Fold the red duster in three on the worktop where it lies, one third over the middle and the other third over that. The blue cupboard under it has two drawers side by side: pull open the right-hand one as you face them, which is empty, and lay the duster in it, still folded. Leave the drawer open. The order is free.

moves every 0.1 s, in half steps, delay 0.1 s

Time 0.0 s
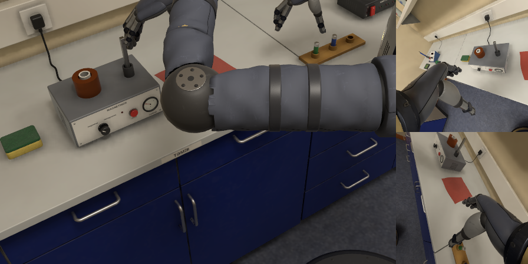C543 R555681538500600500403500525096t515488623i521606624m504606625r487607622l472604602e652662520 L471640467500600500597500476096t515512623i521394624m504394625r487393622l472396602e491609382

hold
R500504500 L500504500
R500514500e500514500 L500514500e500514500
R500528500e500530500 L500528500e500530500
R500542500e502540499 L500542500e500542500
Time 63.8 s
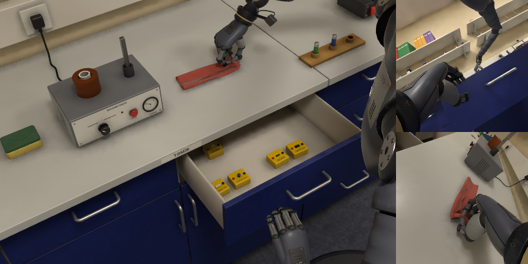C543 R509726563503600501412503453000t517539606i519555607m506544563r490541557l478541552e603658565 L535744427482535592507594466032t515477624i521430625m504430625r488430622l473428609e548695320

R500482500505500491500m500501499r500502499
hold
hold
hold
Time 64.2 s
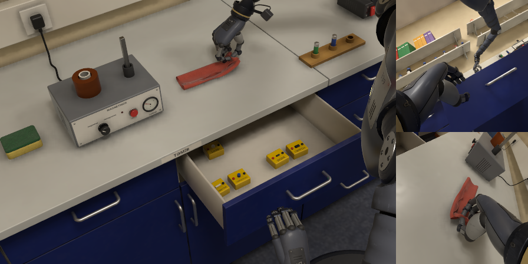C543 R509723564507600503412508453000t517539606i519555607m506545563r490543556l478542551e602658565 L535744427482535592506594466032t515477624i521430625m504430625r488430622l473428609e548694320

R494486496505500493500
R490472494508500485500
R484458490510500480500
R482448491513502476500
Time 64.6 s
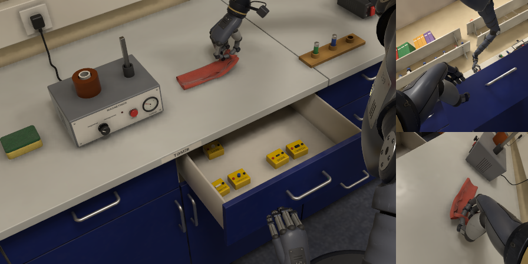C543 R508718563516598508413518454000t517539606i519555607m506545563r490543556l478542551e597658565 L535744426482535592506594466032t515477624i521430625m504430625r488430622l473428609e548694320

R479436488515500475500
R476428487515500475500
R473418486511500481500
R473410486508500485500
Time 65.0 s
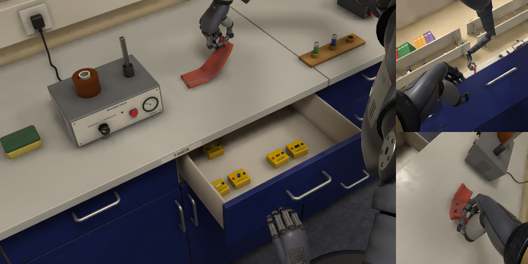C543 R503703561532593517418537457000t517539606i519555607m506545563r490543556l478542551e584658564 L535744426482535592507594466032t515477624i521430625m504430625r488430622l473428609e548695320

R475406485505500488500
R478404486505500491500
R486404489504500494500
R494408487e471462494
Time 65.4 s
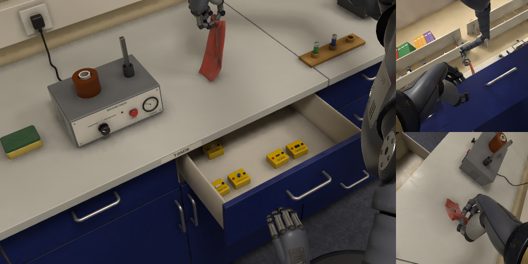C543 R499684558538590520420543458000t517539606i519555607m506545563r490543556l478542551e575654562 L535744426482535592507594466032t515477624i521430625m504430625r488430622l473428609e548695320

R501428462
R507452432497500499500
R508478412
R507494405496500497500
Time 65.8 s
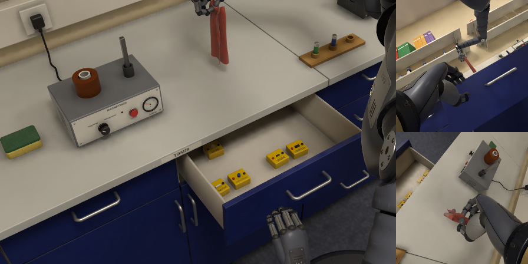C543 R499671548539590520420543458000t517539606i519555607m506545563r490543556l478542551e570648561 L535744427482534592506594466032t515477624i521430625m504430625r488430622l473428609e548694320

R510504402e489494496
R511504403496500497500e487488495
R511502403495500498500
R510502402
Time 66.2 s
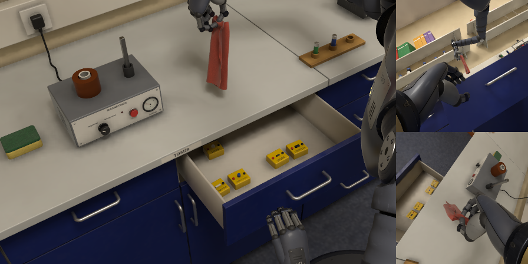C543 R502671524540590518421544457000t517539606i519555607m506545563r490543556l478542551e565648559 L535744426482535592506594466032t515477624i521430625m504430625r488430622l473428609e548694320

R508504403496500497500
R509504404496500497500e463504478
R509502404e467484483
R511502403497500499500e463482478
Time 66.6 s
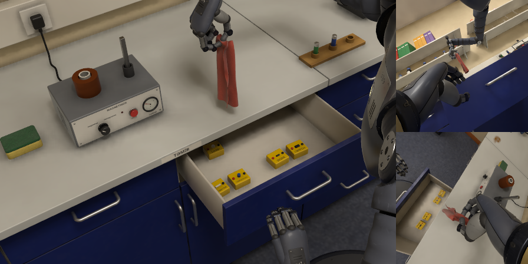C543 R503672503542590516422544456000t517539606i519555607m506545563r490543556l478542551e558648555 L535744427482535592507594466032t515477624i521430625m504430625r488430622l473428609e548694320

R510502402495500498500
R510502402
R509502404496500497500
R508502407
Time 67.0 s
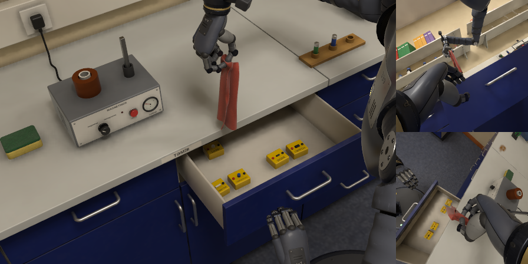C543 R505672482543589514423544455000t517539606i519555607m506545563r490543556l478542551e547648547 L535744426482535592507594466032t515477624i521430625m504430625r488430622l473428609e548694320

R508502416497500499500
R509502427496500500500
R506502444
R504500462
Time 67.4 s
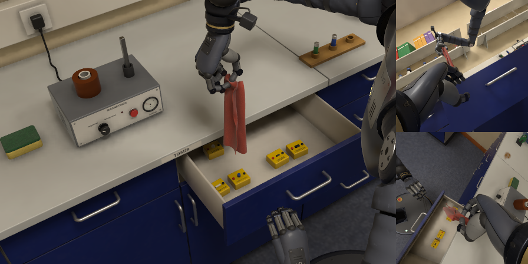C543 R507673466543589513423544454000t517539606i519555607m506545563r490543556l478542551e539648538 L535744426482534592507594466032t515477624i521430625m504430625r488430622l473428609e548694320

R502500481
hold
hold
hold
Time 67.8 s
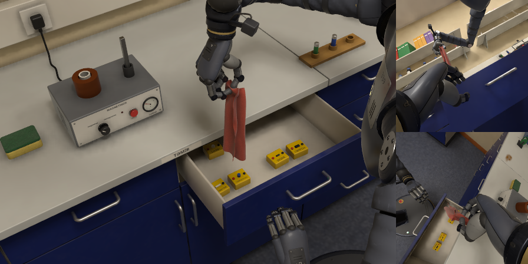C543 R507673463543589512423544454000t517539606i519555607m506545563r490543556l478542551e537648537 L535744426482535592507594466032t515477624i521430625m504430625r488430622l473428609e548694320

R500500500
hold
hold
hold
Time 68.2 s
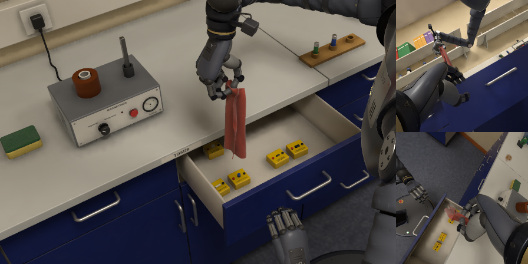C543 R507673463543589512423544454000t517539606i519555607m506545563r490543556l478542551e537648537 L535744426482535592507594466032t515477624i521430625m504430625r488430622l473428609e548694320

hold
hold
R502524499499500498500
R503554496499502498500
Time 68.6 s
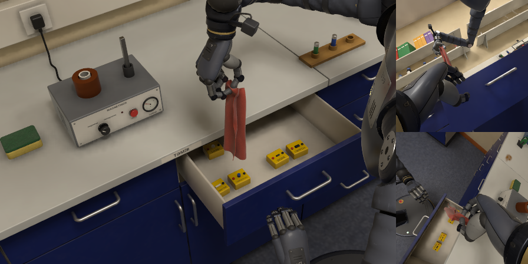C543 R507675463544589512423544454000t517539606i519555607m506545563r490543556l478542551e538649537 L535744426482534592506594466032t515477624i521430625m504430625r488430622l473428609e548694320

R505580496497502499500
R505594496497502499500e519544511
R506602495496502497500
R506602495496502497500
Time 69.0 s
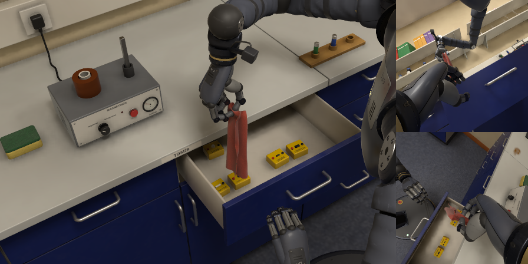C543 R508694462545589510423544454000t517539606i519555607m506545563r490543556l478542551e541659538 L535744426482535592507594466032t515477624i521430625m504430625r488430622l473428609e548695320

R506604495496502500500
R507604496496502500500
R517596503
R525588510498500501500
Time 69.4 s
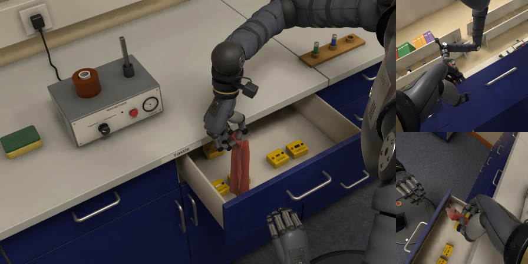C543 R510716461547588507423544454000t517539606i519555607m506545563r490543556l478542551e547671539 L535744426482535592507594466032t515477624i521430625m504430625r488430622l473428609e548695320

R534580519497500504500
R543574524
R547568528497502504500
R550564529496500506500
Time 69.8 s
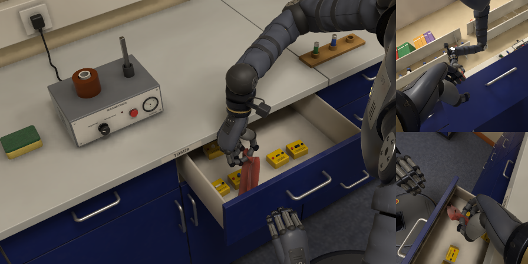C543 R519732466545589505422542453000t517539606i519555607m506545563r490543556l478542551e558678544 L535744426482535592506594466032t515477624i521430625m504430625r488430622l473428609e548695320

R553562530496500506500
R553560532496500506500e562504532
R554558534496500506500
R554558534496500506500
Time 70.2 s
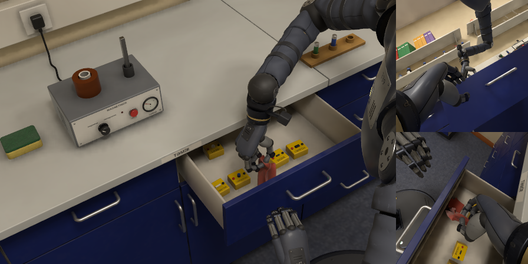C543 R530746473540591503420537452000t517539606i519555607m506545563r490543556l478542551e572679551 L535744426482534592506594466032t515477624i521430625m504430625r488430622l473428609e548694320

R553554532496500506500
R550550529
R549548527497500504500
R547546528496500506500
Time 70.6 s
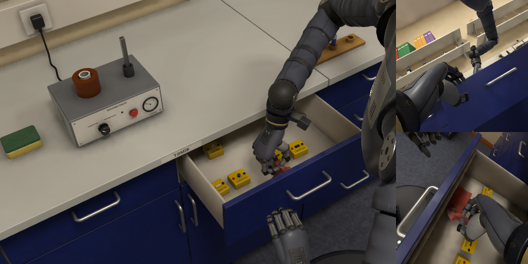C543 R541757479537593501419533451000t517539606i519555607m506545563r490543556l478542551e584680555 L535744426482534592506594466032t515477624i521430625m504430625r488430622l473428609e548695320

R545544529496502506500
R544542527496502506500
R541536525496500506500
R536530523496500506500
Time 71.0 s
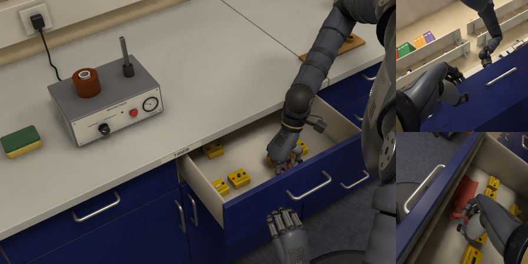C543 R550766485533594498417528451000t517539606i519555607m506545563r490543556l478542551e595678558 L535744427482535592506594466032t515477624i521430625m504430625r488430622l473428609e548695320

R531526518495500507500
R528522515495500507500
R516514510498500505500
hold
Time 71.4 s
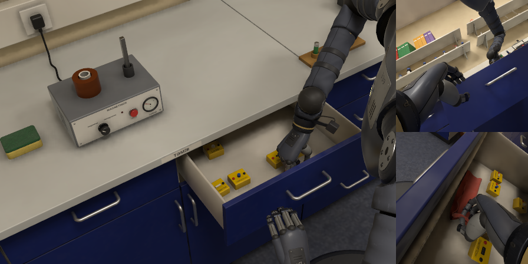C543 R556771488528596496416522450000t517539606i519555607m506545563r490543556l478542551e601676559 L535744427482535592506594466032t515477624i521430625m504430625r488430622l473428609e548695320

R500500500
hold
hold
Rt501502498i500499499m500499503r499499502l500500501
Rt500495500i499505501m500498507r500499503l500499503
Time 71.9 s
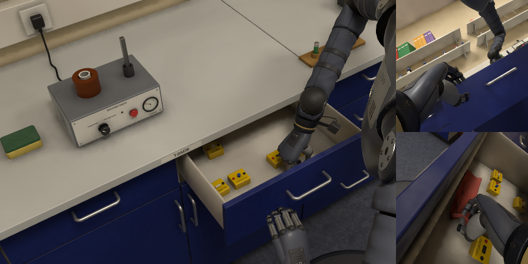C543 R556771488528596496416522450000t517539606i519555607m506545563r490543556l478542551e601676559 L535744426482535592506594466032t515477624i521430625m504430625r488430622l473428609e548695320

Rt500490502i499510501m500499506r500498508l501498507
Rt500490501i499510501m500500504r500499505l501498506
Ri499506500m500500502
Rm500500505r500500502l500500502
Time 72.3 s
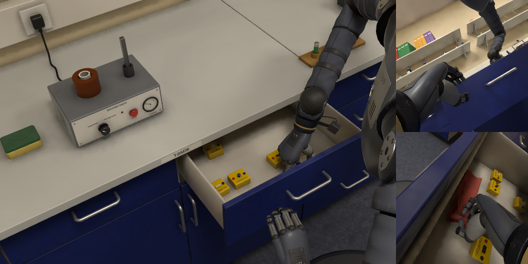C543 R556771488528596496416522450010t517530607i518564608m506544569r490541563l479539558e601676559 L535744426482535592506594466032t515477624i521430625m504430625r488430622l473428609e548695320

Rm500500505r500500502l500500502
Rr500500502
Rr500500502
Rr500499501
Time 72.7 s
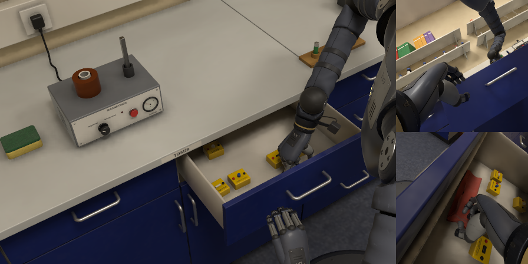C543 R556771488528596496416522450012t518528606i517566608m506543574r490540566l478539560e601676559 L535744426482535592506594466032t515477624i521430625m504430625r488430622l473428609e548695320

Rr500499501
hold
R500498500
R507484505
R515466513
R514444515
R509424513t500501500
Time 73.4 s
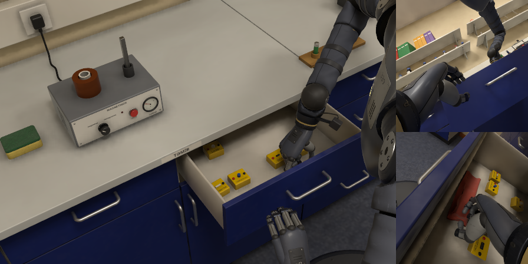C543 R558766490528596496416522450012t518528606i517566608m506543574r490540566l478539560e604671561 L535744426482535592507594466032t515477624i521430625m504430625r488430622l473428609e548695320

R504406513
R502398513
R502394508501500502500
R503392505502498504500
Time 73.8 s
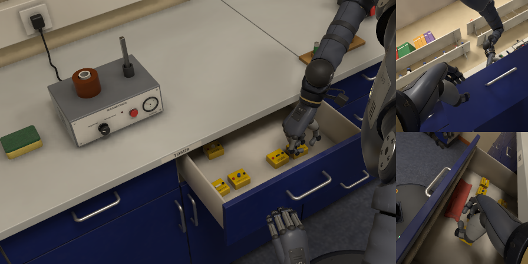C543 R558748492527596496416522450011t518529606i517566608m506543574r490540566l478539560e608660565 L535744426482534592506594466032t515477624i521430625m504430625r488430622l473428609e548695320

R499418503
R498462501
hold
hold
